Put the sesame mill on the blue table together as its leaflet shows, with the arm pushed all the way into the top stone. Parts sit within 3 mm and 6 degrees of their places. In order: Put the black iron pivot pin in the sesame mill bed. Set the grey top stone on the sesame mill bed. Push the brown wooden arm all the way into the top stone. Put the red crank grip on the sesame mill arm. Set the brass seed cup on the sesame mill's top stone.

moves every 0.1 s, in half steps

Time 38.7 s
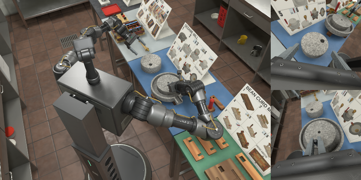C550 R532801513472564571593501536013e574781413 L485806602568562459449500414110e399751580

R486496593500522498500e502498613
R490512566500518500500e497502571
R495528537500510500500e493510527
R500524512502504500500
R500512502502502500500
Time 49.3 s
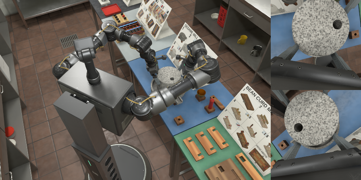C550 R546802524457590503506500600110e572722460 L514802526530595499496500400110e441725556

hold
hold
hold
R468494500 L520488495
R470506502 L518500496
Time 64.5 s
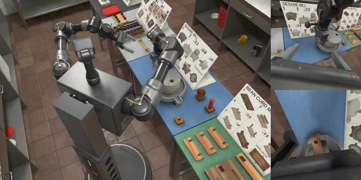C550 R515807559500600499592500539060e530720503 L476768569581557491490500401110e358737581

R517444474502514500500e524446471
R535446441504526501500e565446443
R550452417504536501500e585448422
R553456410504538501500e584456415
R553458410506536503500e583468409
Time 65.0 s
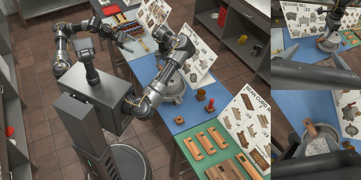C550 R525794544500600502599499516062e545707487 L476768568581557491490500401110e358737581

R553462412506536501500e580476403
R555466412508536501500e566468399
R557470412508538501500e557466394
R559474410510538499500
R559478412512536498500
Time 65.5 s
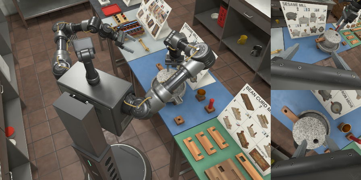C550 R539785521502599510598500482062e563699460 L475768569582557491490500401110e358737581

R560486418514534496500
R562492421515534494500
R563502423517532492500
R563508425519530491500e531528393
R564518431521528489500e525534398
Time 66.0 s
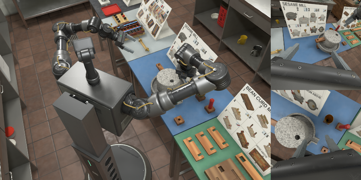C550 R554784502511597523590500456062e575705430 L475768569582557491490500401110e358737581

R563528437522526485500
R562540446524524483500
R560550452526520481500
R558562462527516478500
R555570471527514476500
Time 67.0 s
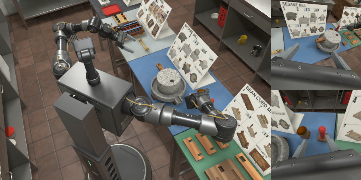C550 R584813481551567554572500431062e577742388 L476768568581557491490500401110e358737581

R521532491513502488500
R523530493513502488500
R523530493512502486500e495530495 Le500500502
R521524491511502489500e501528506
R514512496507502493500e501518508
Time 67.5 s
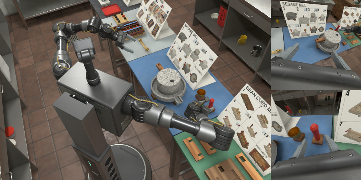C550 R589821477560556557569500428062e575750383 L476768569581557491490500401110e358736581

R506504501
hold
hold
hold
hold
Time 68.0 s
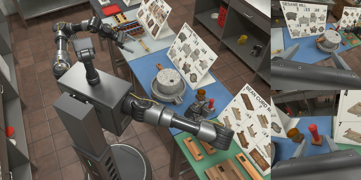C550 R590822478561554558569500428062e575751384 L476768569581557491490500401110e358736581

R512512515
R524522527
R529528535
R526526531
R523522525
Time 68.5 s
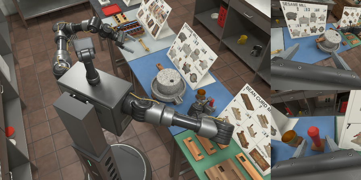C550 R596828485560554558569500428062e577753391 L476768569581557491490500401110e358736581

R520518518
R511510511
hold
hold
R500500500500498498460
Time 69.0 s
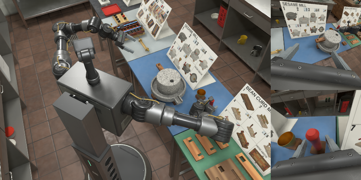C550 R598829487560554558569500428062e578753394 L476768569581557491490500401110e358736581

R500500500500498498460
R500500500500500500460
R500500500500500500460
R500500500500500500468
hold
hold
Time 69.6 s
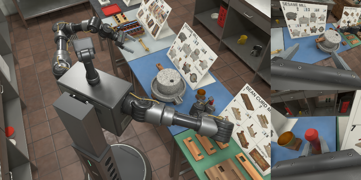C550 R598830487560554559570500428026e578754394 L476768569581557491490500401110e358736581

hold
R500478500
R498454502
R490432513500498500500
R478422529500494500500
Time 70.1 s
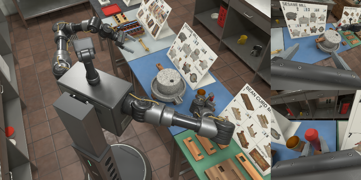C550 R597819489560554559571500429026e578750391 L476768568581557491490500401110e358736581

R464426551500488500500
R452436569500484500500e514472547
R446442580500484500500e521470570
R444444580500482500500
R440448578500482500500
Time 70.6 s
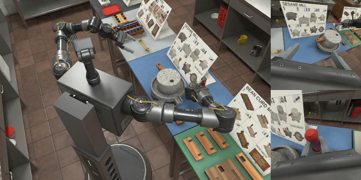C550 R584803507550553568580500440026e581743403 L476768569581557491490500401110e358736581

R439450576500482500500
R437452577500482500500
R433454577500480500500e502454593
R429458578500480500500
R427462576500480500500
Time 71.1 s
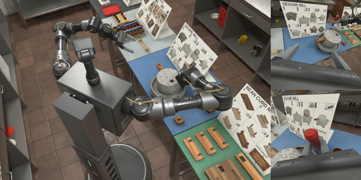C550 R566790528538553576589500455026e582733426 L476768569581557491490500401110e358736581

R423466574500478500500
R420470571500478500500e482468583
R416476569500478500500e478472581
R412482570500476500500e476480580
R410490566500476500500
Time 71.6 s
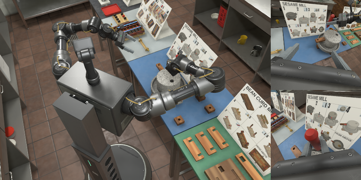C550 R544784547522553582597500475026e577726448 L476768569581557491490500401110e358736581

R405496563500476500500
R406504556500476500500
R404512553498476500500e469510569
R415518543498480502500e470512562
R430524533500484502500e478522545
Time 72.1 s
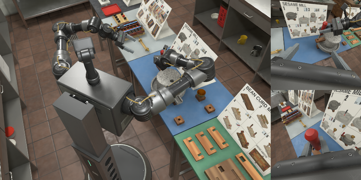C550 R522786560506554584600500493026e569727467 L476768569581557491490500401110e358736581

R456530520502488500500e489532528
R481534509
R494524501500498500500
hold
hold
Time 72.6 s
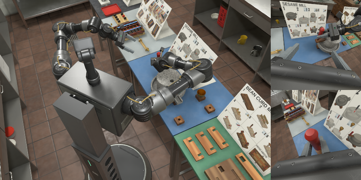C550 R516793563502554584600500498026e567733472 L476768569581557491490500401110e358736581

R500500500
hold
hold
hold
hold
R498500498
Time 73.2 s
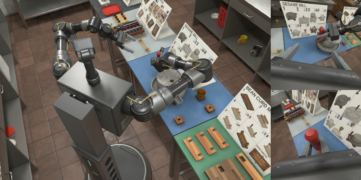C550 R516793563502554584600500498026e567733471 L476768569581557491490500401110e358736581

R500504500
R500510500
R500512500502500502500
R500510500
R502510500
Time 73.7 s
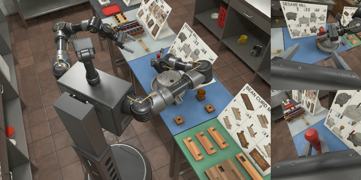C550 R516795563501554584600501498026e568736471 L476768569581557491490500401110e358736581

R500510498
R500512498
R500510500
R500510500
R500510500
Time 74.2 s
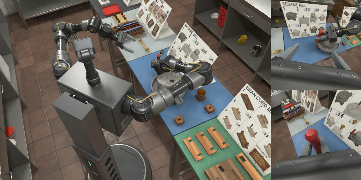C550 R516798563501553584600500498026e568739471 L476768569581557491490500401110e358736581

R500512498
R500510498
R500506500
hold
hold
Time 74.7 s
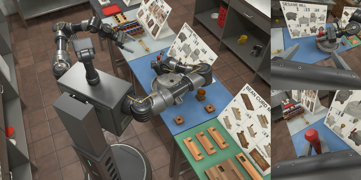C550 R516799563501553585600501498026e568741471 L475768568582557491490500401110e358736581

hold
R500500500
hold
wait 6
R500500500500500500532
hold
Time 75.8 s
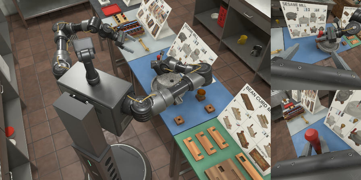C550 R516799563501553584600500498026e568740471 L475768569581557491490500401110e358736581

hold
hold
hold
hold
R499496494500500500512
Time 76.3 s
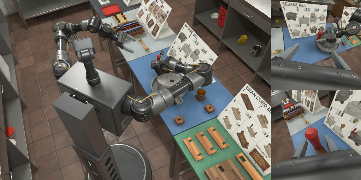C550 R516799563501554584600501498065e568740471 L476768569581557491490500401110e358736581

R501482474
R508466451500500500522
R532460435500502500500
R555460428500504500500
R573468428500506500500
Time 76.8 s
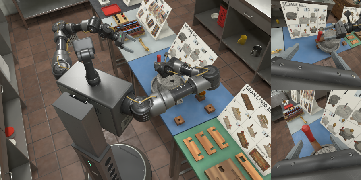C550 R524791548503553585600500496092e574734459 L475768569582557491490500401110e358736581

R582476433500506500500e538490388
R588484432498506500500e533494379
R588488432498508500500e524504376
R586496430500510500500e517510379
R586502430500512500500e509516384
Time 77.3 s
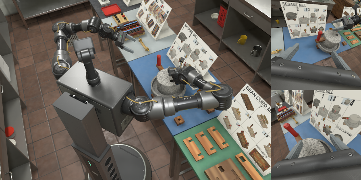C550 R546788530509554584599500489092e582734428 L475768569582557491490500401110e358736581

R586512430500514500500
R584524431498518500500
R580540431498522500500
R572552436498524500500
R563568441498526500500
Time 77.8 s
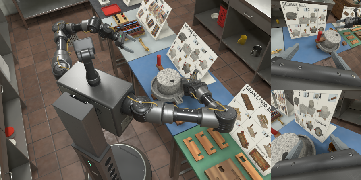C550 R567797512524555580596501471092e581742402 L476768569581557491490500401110e358736581

R556582446498528500500
R548588451498528500500
R541582456498526498500e497528490
R530566466498520500500e498522498
R519544477500514500500e499518504
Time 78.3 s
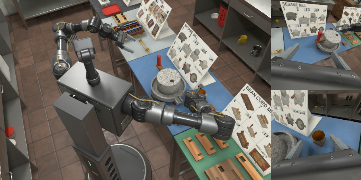C550 R578817501540557572587500451092e579750396 L476768569581557491490500401110e358736581

R509524489500508500500
R503508496
R502502498500502500500
hold
hold
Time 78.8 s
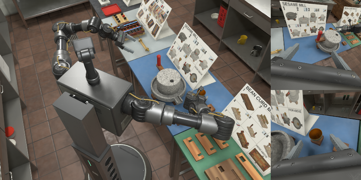C550 R579819500543556571586500448092e579751397 L476768569581557491490500401110e358736581

R510514517
R520526534
R524532543
R523530541
R520526534
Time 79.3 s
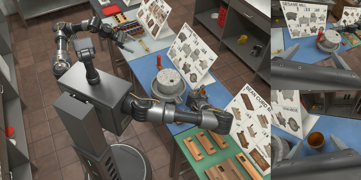C550 R585826509543556571586500448092e581754405 L476768569581557491490500401110e358736581

R517520526
R508512515
R503504506
hold
R500498498500500498460
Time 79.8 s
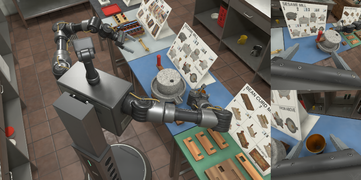C550 R586829512543556571586500448092e581756410 L476768569581557491490500401110e358736581

R500500498500500498460
R500500500500500500460
R500500500500500500460
R500500500500500500460
R500500500500500500460
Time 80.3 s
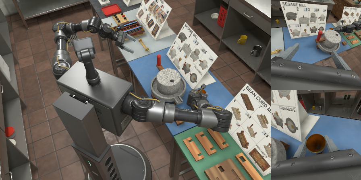C550 R586828511543556571586499448057e581756410 L475768569581557491490500401110e358736581

R500500500500500500490
R500500500500500500490
R500500500500500500490
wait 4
R500478500
R498454500500498500500
R486428500500490500500e501460476
R472414502500482500500e500456468
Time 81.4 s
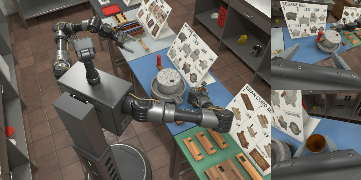C550 R585820512541556572587499451057e581751406 L476768569581557491490500401110e358736581

R458420503500474502500e497464464
R446432505500466502500e497470464
R442438505500462500500
R440442506500462500500
R440442504500462500500
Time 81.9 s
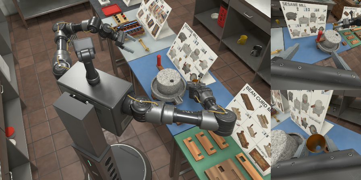C550 R572802513518556581598500478057e580744398 L476768569581557491490500401110e358736581

R438442504500460500500
R436444506500460500500
R436448506500462500500
R434450506500462500500
R433454509500462500500
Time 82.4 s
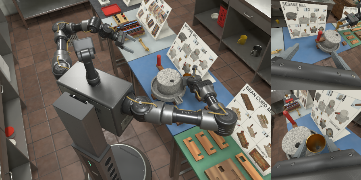C550 R557789514493556582600500509057e580740397 L476768569581557491490500401110e358736581

R427460511500462500500
R423470514500462502500e507480535
R423486516500464502500e508482543
R430504517500470500500
R449522513500480500500
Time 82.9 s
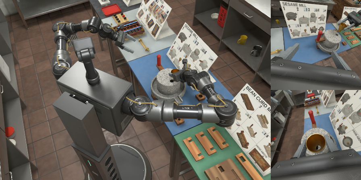C550 R536782518464556574590500544057e582736407 L476768569581557491490500401110e358736581

R475530507500490500500
R490522501
R498510498502498500500
hold
R500500500
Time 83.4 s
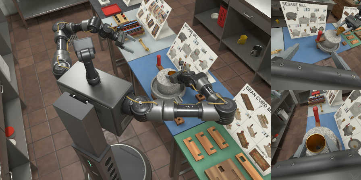C550 R532787518460556572587500549057e582738410 L476768569581557491490500401110e358736581

hold
hold
hold
hold
R502504500498500502500
R502508500
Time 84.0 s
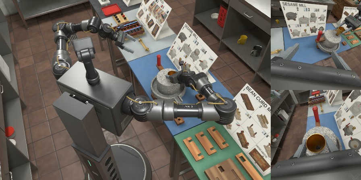C550 R532788518459556572587501549057e582738410 L476768569581557491490500401110e358736581

R502510500
R500510498
R500512498
R500512498
R500510500
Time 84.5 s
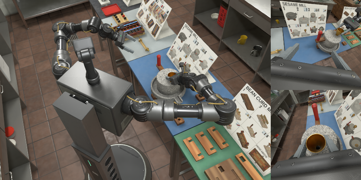C550 R533791518459556572587501549057e582739410 L476768569581557491490500401110e358736581

R500510500
R500510500
R500510498
R500510498
R500510500
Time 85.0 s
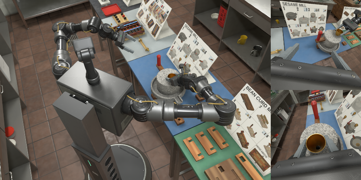C550 R533794518459556572587501549057e582741411 L476768569581557491490500401110e358736581

R500508500
hold
hold
R500500500500500500500
hold
hold
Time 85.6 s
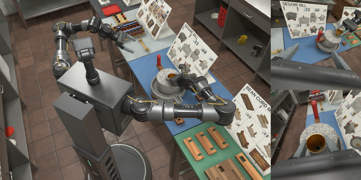C550 R533794518459556572587500549057e582741410 L476768569581557491490500401110e358736581

hold
R500500500500500500533
hold
hold
hold
R500500500
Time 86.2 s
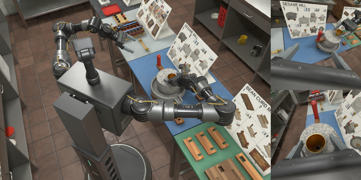C550 R533794518459556572587500549090e582741411 L476768569581557491490500401110e358736581

hold
R500498500500500500510
R506484487498502500500
R516462470498502500510
R524440455
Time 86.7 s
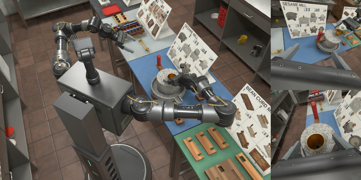C550 R534790516460556572588501548110e582740406 L476768569581557491490500401110e358736581

R529426446
R531418442
R529420444
R525436456
R516454470
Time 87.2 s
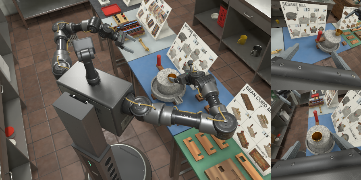C550 R542771502460556573588500548110e577737389 L476768568582557491490500401110e358736581

R510474483
R503490494
R502496500
R500498500
hold
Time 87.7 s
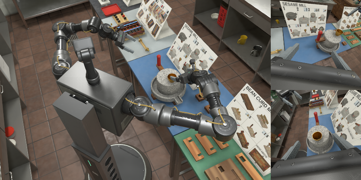C550 R543767500460556572588501548110e576736387 L476768569581557491490500401110e358736581

hold
hold
hold
hold
hold
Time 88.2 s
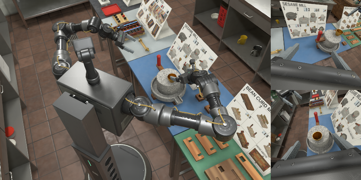C550 R543767499460556572588501548110e576736387 L476768569581557491490500401110e358736581

hold
hold
hold
hold
hold
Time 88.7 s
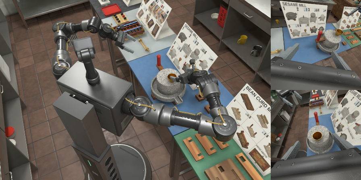C550 R543767499460556572588501548110e576736387 L476768569581557491490500401110e358736581

done
